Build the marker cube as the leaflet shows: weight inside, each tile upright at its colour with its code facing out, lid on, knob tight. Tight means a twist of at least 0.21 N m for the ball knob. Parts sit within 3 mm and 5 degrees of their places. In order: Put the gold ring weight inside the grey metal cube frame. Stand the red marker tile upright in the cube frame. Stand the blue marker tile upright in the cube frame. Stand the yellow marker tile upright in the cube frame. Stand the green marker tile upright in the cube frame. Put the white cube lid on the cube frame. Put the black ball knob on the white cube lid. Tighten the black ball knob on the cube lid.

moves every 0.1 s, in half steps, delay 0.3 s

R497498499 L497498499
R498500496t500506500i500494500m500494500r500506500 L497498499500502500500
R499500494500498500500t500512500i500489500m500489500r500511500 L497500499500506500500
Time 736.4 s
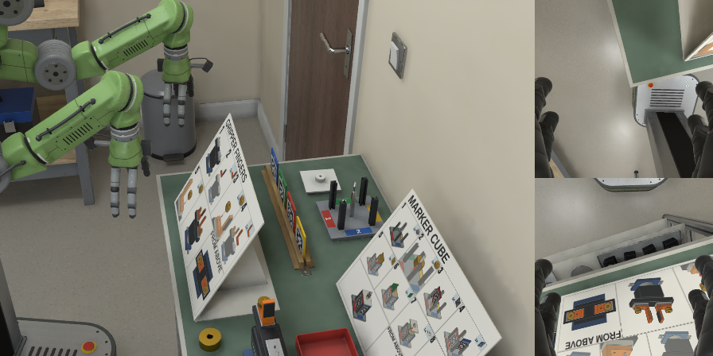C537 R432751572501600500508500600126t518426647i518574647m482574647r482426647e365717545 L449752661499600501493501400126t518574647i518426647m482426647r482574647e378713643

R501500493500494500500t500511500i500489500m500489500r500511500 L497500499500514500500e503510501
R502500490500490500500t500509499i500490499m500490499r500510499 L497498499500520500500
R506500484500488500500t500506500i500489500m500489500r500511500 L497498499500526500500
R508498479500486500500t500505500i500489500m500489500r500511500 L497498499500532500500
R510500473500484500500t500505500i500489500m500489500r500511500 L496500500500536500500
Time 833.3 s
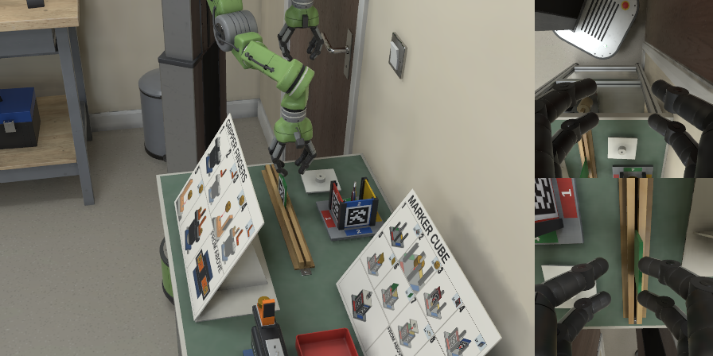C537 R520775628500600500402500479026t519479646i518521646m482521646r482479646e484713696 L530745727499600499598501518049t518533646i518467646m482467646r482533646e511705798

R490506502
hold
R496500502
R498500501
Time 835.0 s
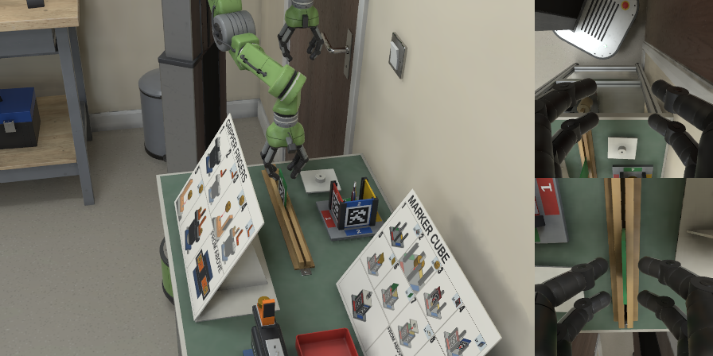C537 R517778628500600500402500479026t519479646i518521646m482521646r482479646e483714697 L530745727499600499598501518049t518533646i518467646m482467646r482533646e511705798

R499516503
R498516501
R499516498
R498514501
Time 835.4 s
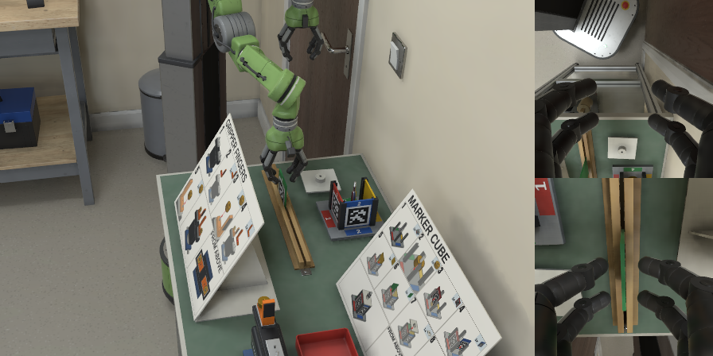C537 R517781628500600501402500479026t519479646i518521646m482521646r482479646e483715697 L530745727499600499598501518049t518533646i518467646m482467646r482533646e511705798

R498508501
hold
hold
hold
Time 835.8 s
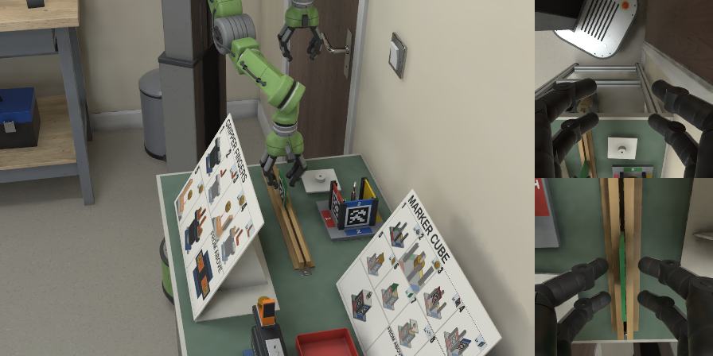C537 R517784628500600501402500479026t519479646i518521646m482521646r482479646e483716697 L530745727499600499598501518049t518533646i518467646m482467646r482533646e511705798

Rt500504500i500496500m500495500r500504500
hold
R501500502t500504500i500495500m500495500r500504500
Rt500504500i500495500m500495500r500504500
Rt500504500i500495500m500495500r500504500
Rt500504500i500495500m500495500r500504500
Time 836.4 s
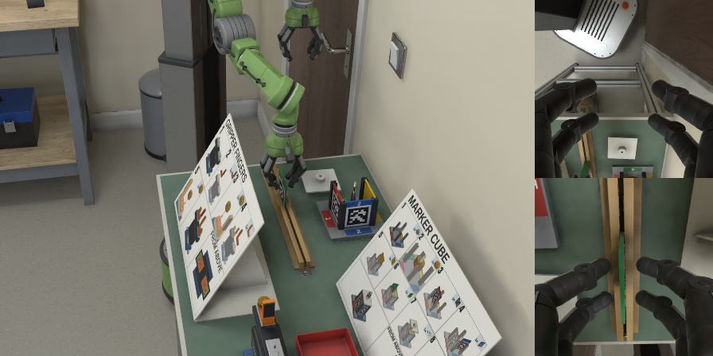C537 R517785628500600500402500479020t519482646i518518646m482517647r482482646e483716697 L530745727499600499598501518049t518533646i518467646m482467646r482533646e511705798

Rt500504500i500495500m500495500r500504500
Rt500504500i500495500m500495500r500504500
Rt500504500i500495500m500495500r500504500
Rt500504500i500495500m500495500r500504500
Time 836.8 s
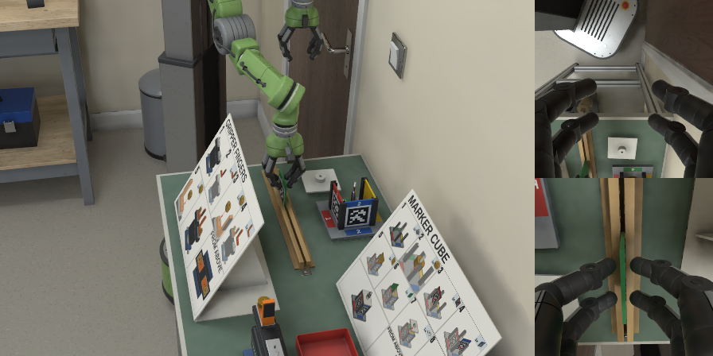C537 R517785628500600500402500479009t519487646i518512646m482512647r482486646e484717697 L530745727499600499598501518049t518533646i518467646m482467646r482533646e511705798

Rt500499500i500495500m500496500r500504500
Rt500503498i500494497m500494497r500505498
Rt500512494i500483490m500482490r500517491
Rt500521490i500474484m500473483r500528484
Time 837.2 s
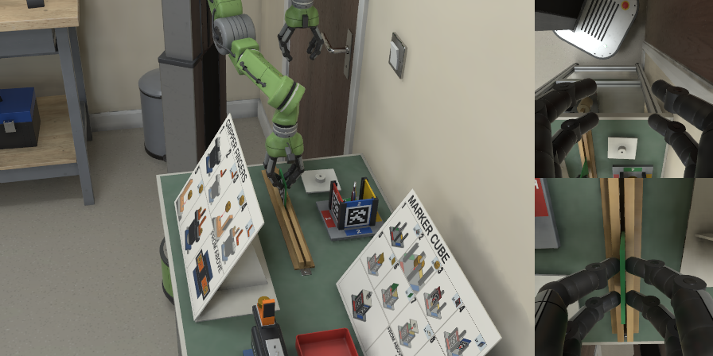C537 R517785628500600500402500479002t519491647i518508647m482507647r482490647e484716697 L530745727499600499598501518049t518533646i518467646m482467646r482533646e511705798

Rt500522488i500472482m500470481r500530482
hold
Ri500471482
hold
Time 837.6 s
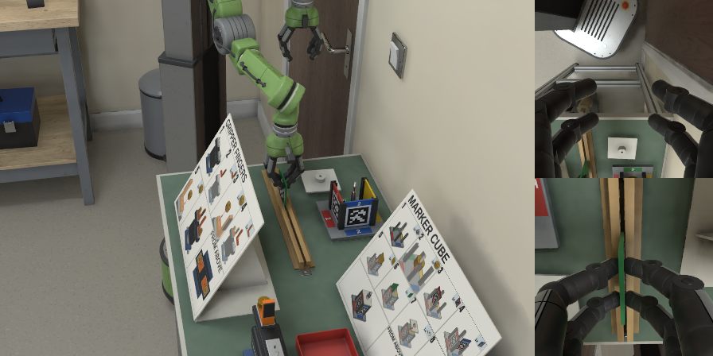C537 R517785628500600500402500479000t519492646i518506646m482505646r482491646e483717697 L530745727499600499598501518049t518533646i518467646m482467646r482533646e511705798

hold
R499494503
R499490503
R500488500
R500486500
R500482500
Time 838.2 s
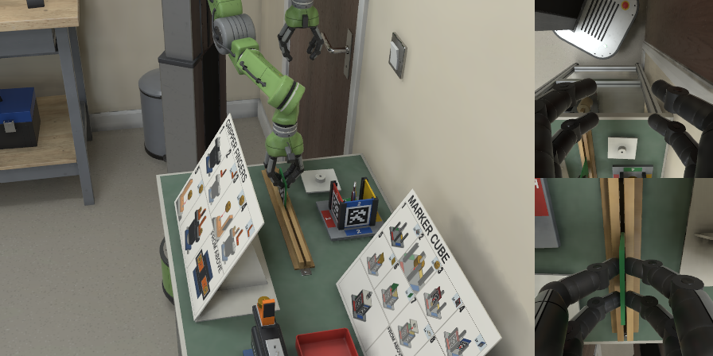C537 R517784628500600500402500479000t519492646i518506646m482505646r482492646e483716697 L530745727499600499598501518049t518533646i518467646m482467646r482533646e511705798

R501478502
R499472503500502500500
R499468503500504500500e500500500
R505466502500512500500
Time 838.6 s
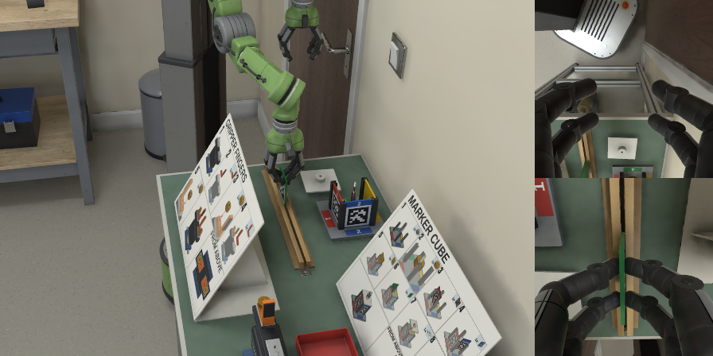C537 R517780628500600500402500479000t519492646i518506646m482505646r482492646e483715697 L530745727499600499598501518049t518533646i518467646m482467646r482533646e511705798

R512464501500520500500
R518462501500528500500
R522464501502532499500
R526464499502536499500
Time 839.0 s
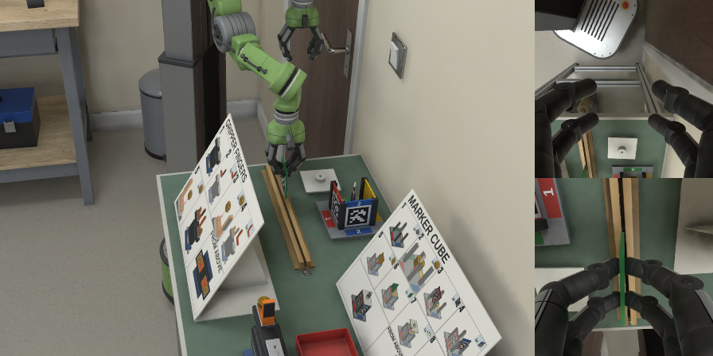C537 R518773628500600500401500488000t519492646i518506646m482505646r482492646e484715697 L530745727499600499598501518049t518533646i518467646m482467646r482533646e511706798

R527464501500536500500
R525464502501536502500
R525464502500536500500
R527466501500536500500
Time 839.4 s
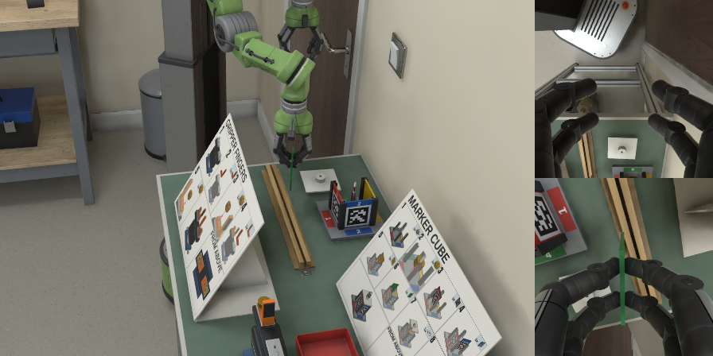C537 R524766628500600500401500513000t519492646i518506646m482505646r482492646e485713694 L530745727499600499598501518049t518533646i518467646m482467646r482533646e511706798

R527470501500536500500
R532476498500536500500
R536480497502536499500
R538488496502534499500
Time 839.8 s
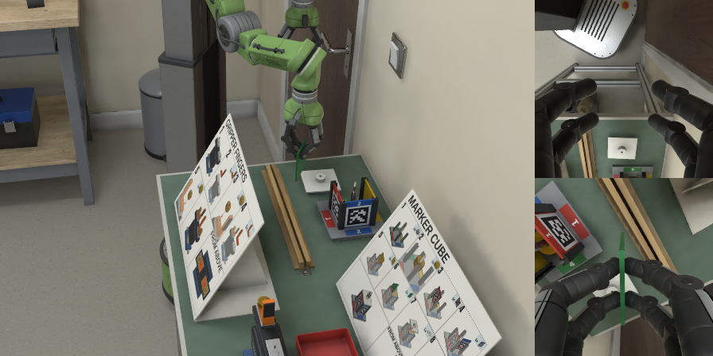C537 R529759628500600500408500539000t519492646i518506646m482505646r482492646e488712691 L530745727499600499598501518049t518533646i518467646m482467646r482533646e511706798

R540494495500534500500
R541498494500536500500
R542498491499536498500
R541500494499536498500
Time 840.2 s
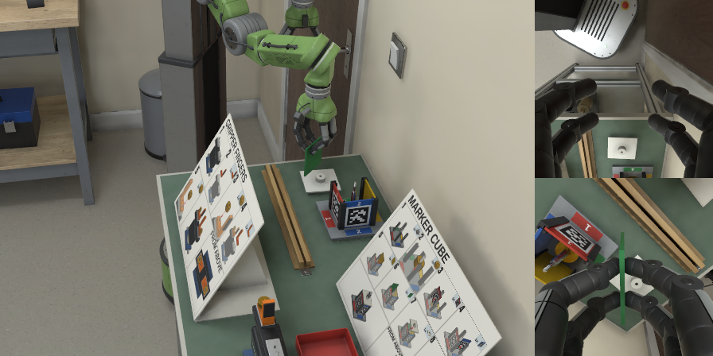C537 R538757627500600501421499561000t519492646i518506646m482505646r482492646e493712686 L530745727499600499598501518049t518533646i518467646m482467646r482533646e511706798

R540500495499536498500
R540498495500536500500
R538498496500536500500
R534500497499534498500
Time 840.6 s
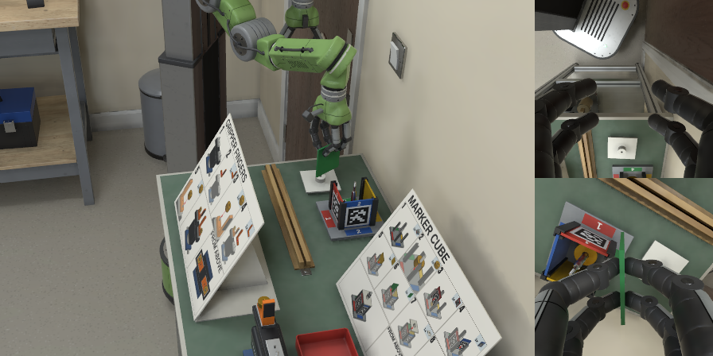C537 R547757625500600501440500580000t519492646i518506646m482505646r482492646e498713681 L530745727499600499598501518049t518533646i518467646m482467646r482533646e511706798

R531504501499534498500
R526504503499534498500
R521504503499530498500
R514504502499520498500
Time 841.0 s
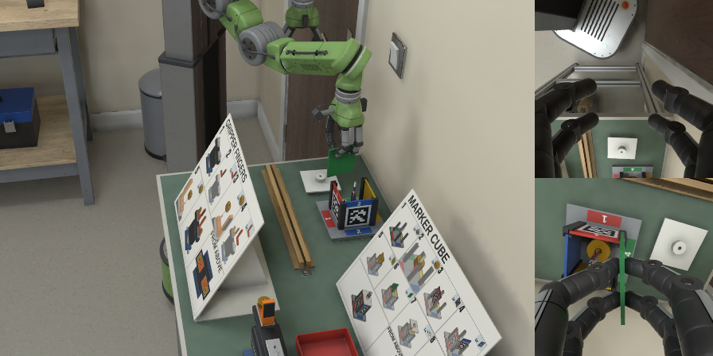C537 R555758624500600501463499593000t519492646i518506646m482505646r482492646e503714677 L530745727499600499598501518049t518533646i518467646m482467646r482533646e511706798

R510504502500512500500
R508502503
R506500504
hold
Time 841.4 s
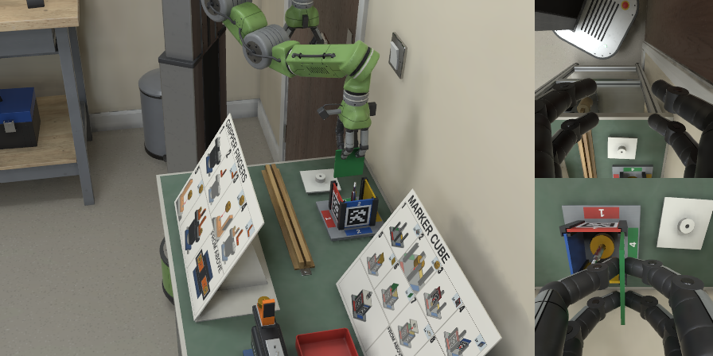C537 R559759624501600501479499598000t519492646i518506646m482505646r482492646e505715676 L530745727499600499598501518049t518533646i518467646m482467646r482533646e511706798

hold
R498498501
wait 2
R499502503498500501500i500472483m500471482r500529482
R499504503
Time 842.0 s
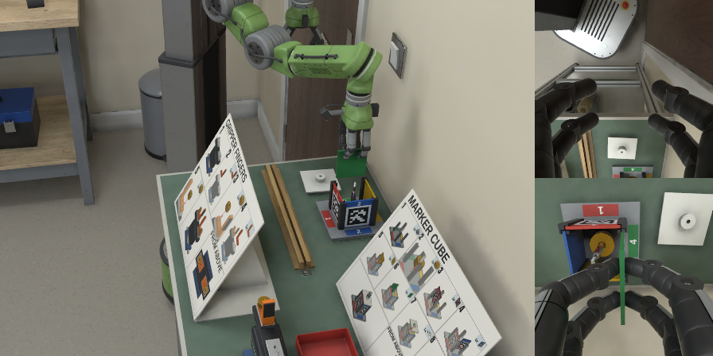C537 R560759624501600501479499598000t519492646i518506646m482505646r482492646e506715676 L530745727499600499598501518049t518533646i518467646m482467646r482533646e511706798

R499506503
R497506503500498500500
R497506503
R497504503
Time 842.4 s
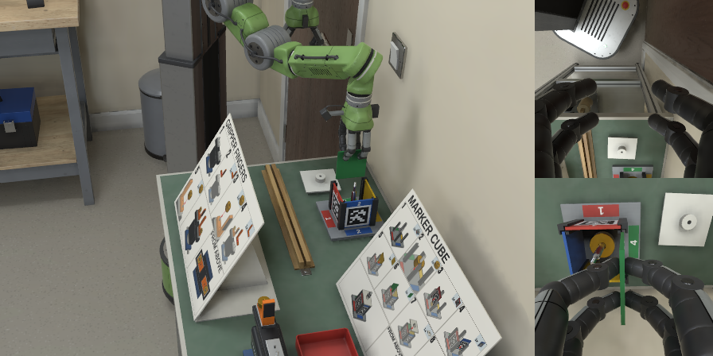C537 R560760624500600500479500598000t519492646i518506646m482505646r482492646e506715676 L530745727499600499598501518049t518533646i518467646m482467646r482533646e511706798

hold
hold
hold
R499500503
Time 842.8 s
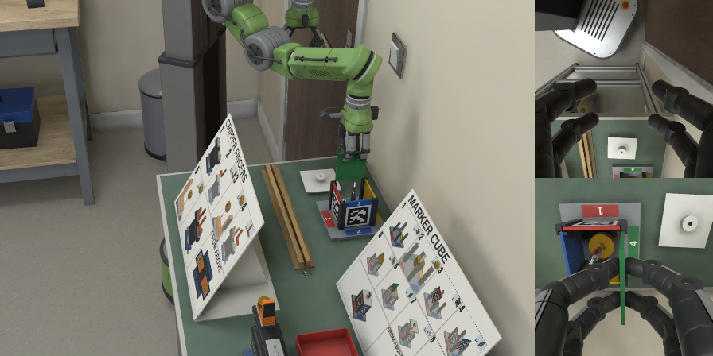C537 R560762625500600500478500598000t519492646i518506646m482505646r482492646e506716677 L530745727499600499598501518049t518533646i518467646m482467646r482533646e511706798

R499502503
hold
R498502501
R498504501
R498506501
R499504503
